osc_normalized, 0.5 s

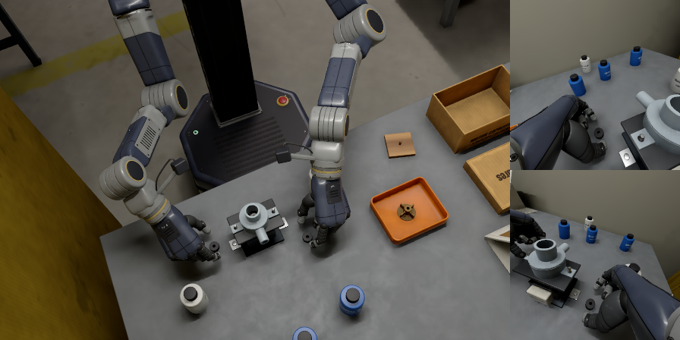R 642 -227 38, -2 42 -91, 100 5 0, 29, tips 15 16 125, 15 77 126, 6 43 74, -10 40 66, -21 39 60. L 696 -30 38, 2 -42 -91, -100 -4 0, 25, tips 15 -19 124, 15 -75 125, 6 -43 74, -10 -40 66, -21 -39 59. Base. Camera 1059 -171 1027, -48 8 -87, 34 93 -10

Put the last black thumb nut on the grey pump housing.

[0.000, 0.006, -0.103, 0.000, 0.000, 0.000, 0.58, 0.000, 0.063, -0.007, 0.000, -0.053, -0.007, 0.000, 0.000, 0.000, 0.000, -0.004, -0.006, 0.000, 0.000, 0.000, 0.012, 0.004, -0.111, -0.002, 0.003, 0.016, 0.47, 0.000, 0.000, 0.000, 0.000, 0.000, 0.000, 0.000, 0.000, 0.000, 0.000, 0.000, 0.000, 0.000, 0.000, 0.000, 0.000, 0.000, 0.000]
